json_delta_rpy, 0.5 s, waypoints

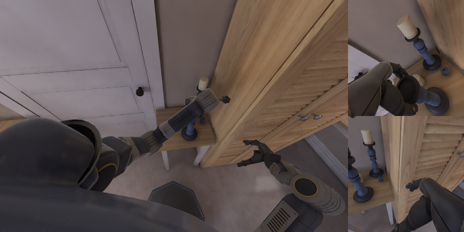R 382 -189 983, 9 49 -87, 98 -18 0, 96, tips 15 -12 123, 23 106 124, 6 106 125, -10 40 66, -22 39 60. L 523 81 984, 0 1 -100, -85 -52 0, 67, tips 15 -6 124, 24 -88 125, 6 -89 125, -10 -40 65, -22 -40 58. Base. Camera 102 28 1495, 55 23 -80, 39 -92 0

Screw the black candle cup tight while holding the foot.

{"right": {"position": {"x": -0.7, "y": 0.5, "z": 0.3}, "thumb": {"thumb_x": -0.1, "thumb_y": 0.4, "thumb_z": 0.1}, "index": {"index_x": -0.1, "index_y": 0.1, "index_z": 0.0}, "ring": {"ring_x": 0.0, "ring_y": 0.2, "ring_z": 0.3}, "little": {"little_x": 0.2, "little_y": 0.0, "little_z": 0.0}}, "left": {"position": {"x": -0.7, "y": -0.2, "z": -0.7}, "rotation": {"roll": -0.4, "pitch": 0.1, "yaw": -53.1}, "grip": 0.54, "thumb": {"thumb_x": 0.2, "thumb_y": -12.2, "thumb_z": 0.0}, "index": {"index_x": 0.0, "index_y": 8.0, "index_z": 0.0}, "middle": {"middle_x": 0.0, "middle_y": 7.0, "middle_z": 0.0}, "ring": {"ring_x": 0.1, "ring_y": 0.0, "ring_z": -5.8}, "little": {"little_x": 0.7, "little_y": 0.0, "little_z": -3.7}}, "base": {"forward": 0.0, "left": -0.2, "turn_left": 0.0}}
